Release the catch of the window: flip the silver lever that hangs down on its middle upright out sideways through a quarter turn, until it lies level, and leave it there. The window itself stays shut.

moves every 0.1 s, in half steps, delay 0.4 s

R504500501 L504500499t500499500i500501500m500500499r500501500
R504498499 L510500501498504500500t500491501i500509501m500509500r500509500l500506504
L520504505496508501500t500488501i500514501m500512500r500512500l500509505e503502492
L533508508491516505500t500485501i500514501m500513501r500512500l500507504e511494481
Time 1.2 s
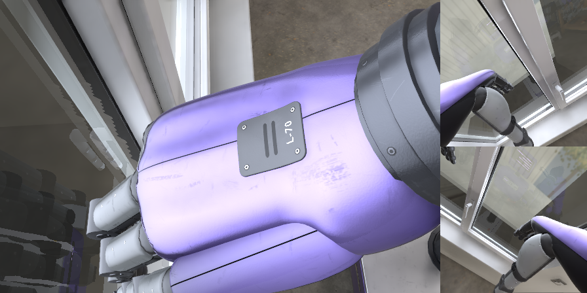C563 R532607415500600500400500499168t526482716i537682718m507683719r478684713l451681680e587603511 L493605283500600500600500501168t526518716i537318718m507317719r478316713l451319680e560607196

L545512512489524507500t500487500i500512500m500513500r500512500e516494472
L550516519487528508500t500487500i500511500m500512500r500512500l501508504e523488465
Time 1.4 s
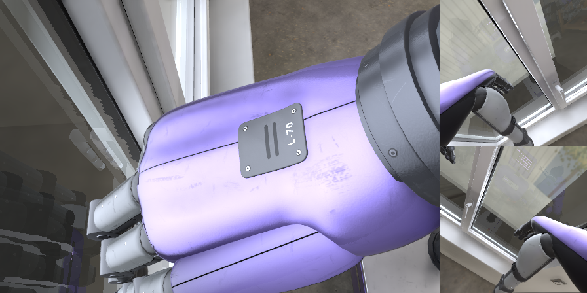C563 R532607415500600500400500499168t526482716i537682718m507683719r478684713l451681680e587603511 L493605283500600499600500500168t526516717i537321719m507319719r478319713l451321681e560607195

L549524523487530510500t500487500i500510500m500512500r500512500e530482457
L545530524488530513500t500487500i500511500m500512500r500512500l501507503e529484459
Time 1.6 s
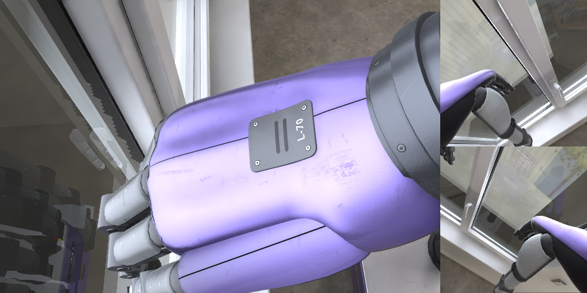C563 R532607415500600500400500499168t526482716i537682718m507683719r478684713l451681680e587603511 L497607284497600494600502492145t527503718i537333720m507330719r478329713l451328685e562605193

L541532526490528515500t500488500i500511500m500512500r500512500l500506502e525494463
L535534527490526517500t500490500i500511500m500512500r500512500l500512503e514508474
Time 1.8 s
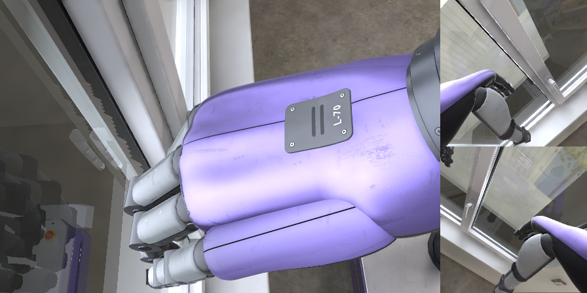C563 R532607415500600500400500499168t526482716i537682718m507683719r478684713l451681680e587604511 L501609285494599490598505483133t527497718i537339720m507337719r478336713l451329685e565602188

L529534528490526517500t500490500i500511500m500512500r500512500l500509503e502524482
L522536531490526517500t500491500i500511500m500512500r500512500l500513501
